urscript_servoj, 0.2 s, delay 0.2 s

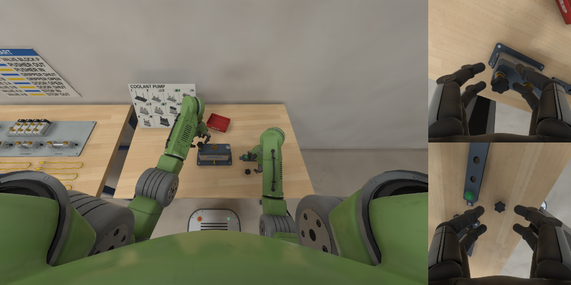R joints 4 -35 56 88 54 -141 -150, 381 -221 144, 1 0 -100, -94 -35 0, 48, tips 18 -32 146, 18 32 147, -18 32 147, -18 -32 147. L joints -16 -17 85 33 134 128 -96, 489 82 193, -1 0 -100, 41 -91 -1, 48, tips 18 32 147, 18 -32 146, -18 -32 146, -18 32 146. Torso joints 843. Base. Head 0 60. Camera 100 -1 853, 50 0 -87, 0 -100 0
servoj([0.0746, -0.6045, 0.9744, 1.5432, 0.9462, -2.4534, -2.6224]) # right
rq_move(158) # right
set_thumb([0.018, -0.032, 0.146]) # right
set_index([0.018, 0.032, 0.147]) # right
set_middle([-0.018, 0.032, 0.147]) # right
set_ring([-0.018, -0.032, 0.147]) # right
servoj([-0.2741, -0.2955, 1.4875, 0.5791, 2.3451, 2.2332, -1.6748]) # left
rq_move(159) # left
set_thumb([0.018, 0.032, 0.147]) # left
set_index([0.018, -0.032, 0.146]) # left
set_middle([-0.018, -0.032, 0.146]) # left
set_ring([-0.018, 0.032, 0.146]) # left
set_torso([0.843])
set_base([0.000, 0.000, 0.0000])
set_head([-0.0012, 1.0459])

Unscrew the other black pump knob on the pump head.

servoj([0.0748, -0.6070, 0.9826, 1.5412, 0.9530, -2.4617, -2.6156]) # right
set_thumb([0.018, -0.032, 0.147]) # right
servoj([-0.2910, -0.2818, 1.5011, 0.5462, 2.3567, 2.2160, -2.0490]) # left
rq_move(158) # left
set_thumb([0.018, 0.031, 0.147]) # left
set_index([0.018, -0.031, 0.146]) # left
set_torso([0.841])
set_base([0.000, 0.000, 0.0002])
set_head([0.0001, 1.0444])
